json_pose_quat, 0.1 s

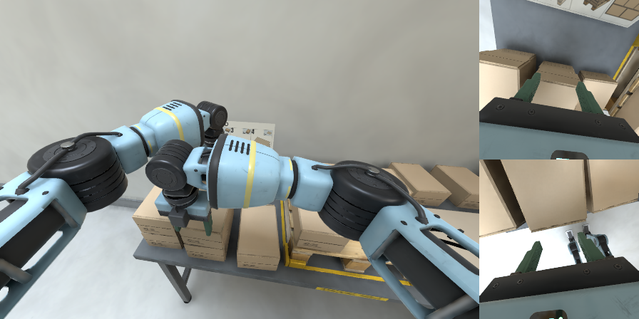R 440 131 215, 1 -1 -100, -11 -99 1, 70. L 668 106 213, 1 1 -100, -12 -99 -1, 70. Base. Camera 204 4 615, 80 3 -60, 4 -100 0
{"right": {"position": [0.440, 0.131, 0.215], "rotation": [0.003, 0.998, -0.055, 0.005], "gripper": 0.070}, "left": {"position": [0.668, 0.106, 0.213], "rotation": [0.005, -0.998, 0.061, -0.006], "gripper": 0.070}, "base": [0.000, 0.000, 0.000]}

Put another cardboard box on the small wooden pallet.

{"left": {"position": [0.669, 0.105, 0.213]}}
